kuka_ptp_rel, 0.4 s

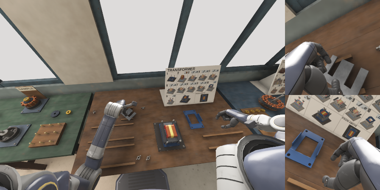R joints -59 -54 103 96 82 -77 -29, 306 -500 917, 1 19 -98, 100 -1 1, 24, tips 15 20 124, 15 74 125, 6 44 74, -10 41 66, -21 39 59. L joints 7 13 -31 103 -7 -78 36, 485 71 858, 2 -16 -99, -99 -14 0, 23, tips 17 -20 107, 17 -73 108, 6 -44 74, -10 -40 66, -21 -39 60. Torso joints 594. Base. Camera 109 -10 1455, 65 -7 -76, -10 -99 0

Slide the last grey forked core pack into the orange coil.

L: PTP_REL {A1 -5.68, A2 1.31, A3 -0.86, A4 -2.09, A5 -11.00, A6 -5.73, A7 20.34}
L: GRIP(23.3)
